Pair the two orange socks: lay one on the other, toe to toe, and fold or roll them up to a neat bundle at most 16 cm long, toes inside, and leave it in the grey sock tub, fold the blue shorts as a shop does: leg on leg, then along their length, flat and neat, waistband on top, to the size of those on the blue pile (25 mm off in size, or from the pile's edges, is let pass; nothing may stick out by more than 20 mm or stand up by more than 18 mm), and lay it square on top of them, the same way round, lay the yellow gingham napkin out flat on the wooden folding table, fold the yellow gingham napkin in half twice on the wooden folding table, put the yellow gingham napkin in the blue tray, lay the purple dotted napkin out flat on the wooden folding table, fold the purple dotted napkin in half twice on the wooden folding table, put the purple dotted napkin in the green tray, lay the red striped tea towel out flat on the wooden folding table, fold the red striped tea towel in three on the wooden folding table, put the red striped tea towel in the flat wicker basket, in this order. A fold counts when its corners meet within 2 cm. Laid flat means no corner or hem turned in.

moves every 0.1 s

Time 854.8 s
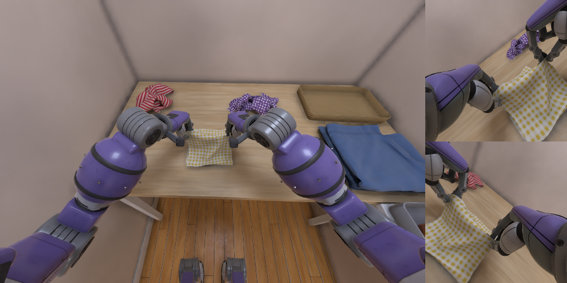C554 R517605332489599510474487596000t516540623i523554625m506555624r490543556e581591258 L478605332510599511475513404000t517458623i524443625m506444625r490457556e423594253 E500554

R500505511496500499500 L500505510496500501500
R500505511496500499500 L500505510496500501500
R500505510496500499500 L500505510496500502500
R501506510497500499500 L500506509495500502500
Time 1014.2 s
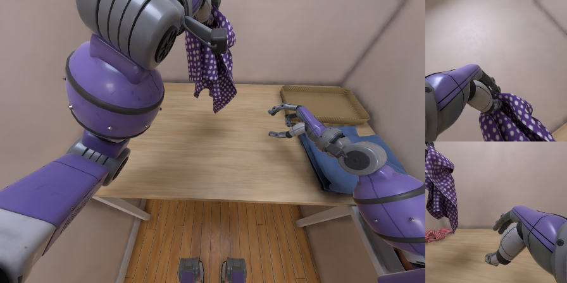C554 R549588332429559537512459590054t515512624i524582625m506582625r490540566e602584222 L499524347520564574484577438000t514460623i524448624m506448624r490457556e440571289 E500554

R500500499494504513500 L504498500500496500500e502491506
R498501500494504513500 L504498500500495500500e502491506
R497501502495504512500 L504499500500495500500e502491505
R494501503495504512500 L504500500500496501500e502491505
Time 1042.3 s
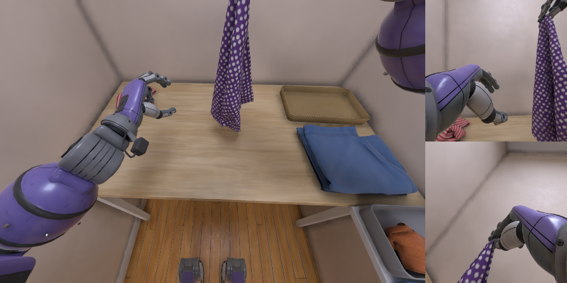C554 R513506348452557567467418547000t513540625i524549625m507552626r490543556e601543283 L471564332550554568526565429055t515488624i523418625m506419626r490460566e400583236 E500554

L499506498494497487500e508509492
L499506498494497486500e508508492
L499507498494497486500
L499507498494498486500
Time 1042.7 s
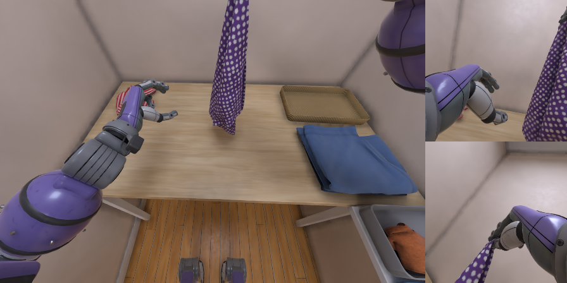C554 R513506348452557567467418547000t513540625i524549625m507552626r490543556e601543283 L470567331558549565541552425055t515488624i523418625m506419626r490460566e403587232 E500554

L500507498494498486500
L499507498494497487500
L499508498493497486500
L499507498494497486500
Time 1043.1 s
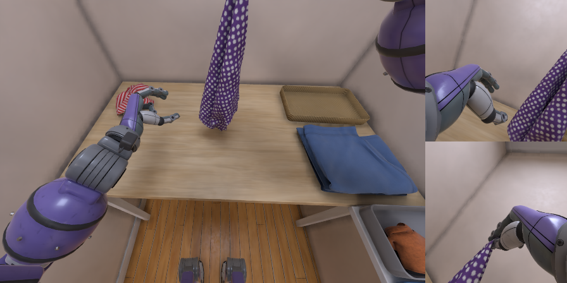C554 R513506348452557567467418547000t513540625i524549625m507552626r490543556e601543283 L470569330565541563553535423055t515488624i523418625m506419626r490460566e408591228 E500554

L500507498494497486500
L500507498494498487500
L500507498494498487500e507504493
L500506498495498489500
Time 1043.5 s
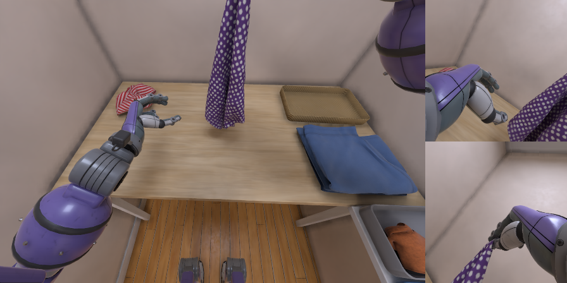C554 R513506348452557567467418547000t513540625i524549625m507552626r490543556e601543283 L470572329571533562561516422055t515488624i523418625m506419626r490460566e413594224 E500554

L500504499496498492500
hold
L500501500
hold
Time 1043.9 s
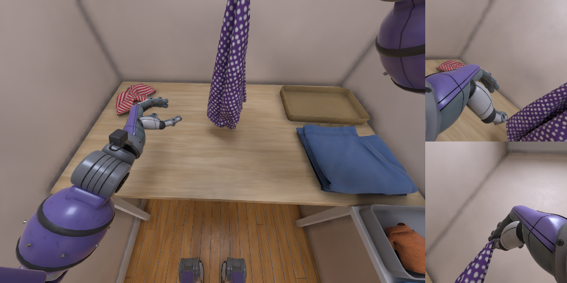C554 R513506348452557567467418547000t513540625i524549625m507552626r490543556e601543283 L470573328572530563563509423055t515488624i523418625m506419626r490460566e415595223 E500554

hold
hold
hold
hold
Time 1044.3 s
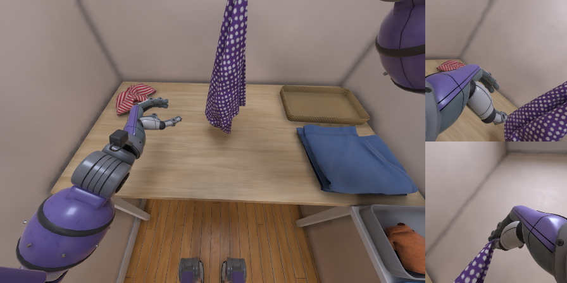C554 R513506348452557567467418547000t513540625i524549625m507552626r490543556e601543283 L470573328572530563563509423055t515488624i523418625m506419626r490460566e415595222 E500554

hold
hold
hold
hold
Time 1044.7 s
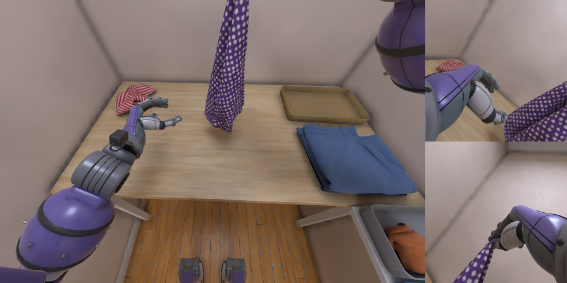C554 R513506348452557567467418547000t513540625i524549625m507552626r490543556e601543283 L470573328572530563563509423055t515488624i523418625m506419626r490460566e415595223 E500554

hold
hold
hold
hold
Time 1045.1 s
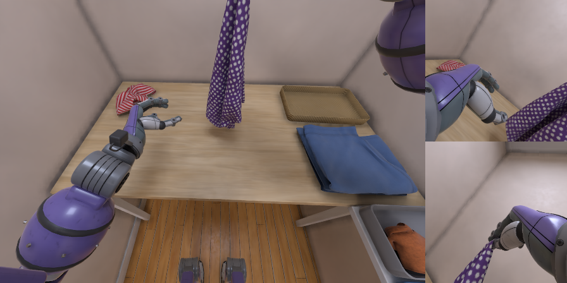C554 R513506348452557567467418547000t513540625i524549625m507552626r490543556e601543283 L470573328572530563563509423055t515488624i523418625m506419626r490460566e415595223 E500554

hold
hold
hold
hold
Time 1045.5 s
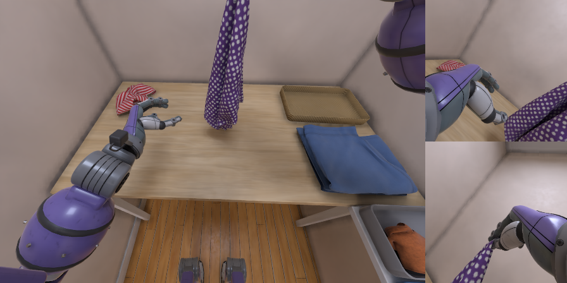C554 R513506348452557567467418547000t513540625i524549625m507552626r490543556e601543283 L470573328572530563563509423055t515488624i523418625m506419626r490460566e415595223 E500554

hold
hold
hold
hold
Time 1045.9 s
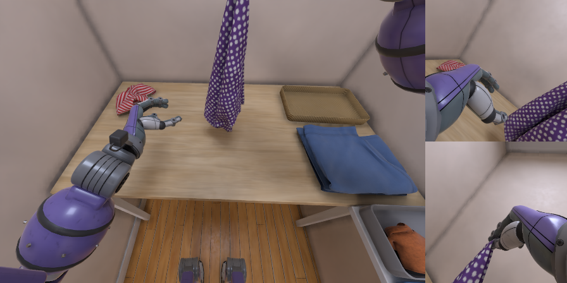C554 R513506348452557567467418547000t513540625i524549625m507552626r490543556e601543283 L470573328572530563563509423055t515488624i523418625m506419626r490460566e415595223 E500554

hold
hold
hold
hold
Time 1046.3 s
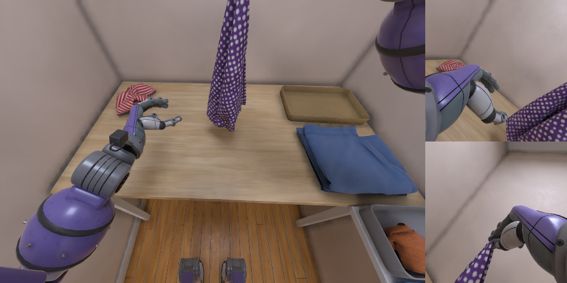C554 R513506348452557567467418547000t513540625i524549625m507552626r490543556e601543283 L470573328572530563563509423055t515488624i523418625m506419626r490460566e415595223 E500554

hold
hold
hold
hold
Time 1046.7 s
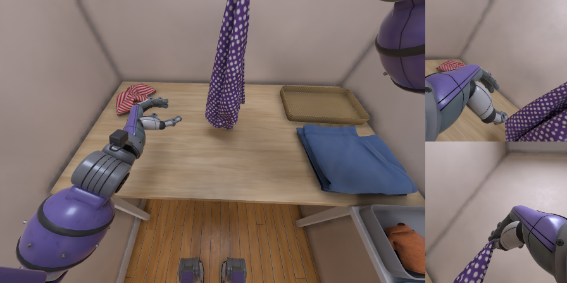C554 R513506348452557567467418547000t513540625i524549625m507552626r490543556e601543283 L470573328572530563563509423055t515488624i523418625m506419626r490460566e415595223 E500554

hold
hold
hold
hold
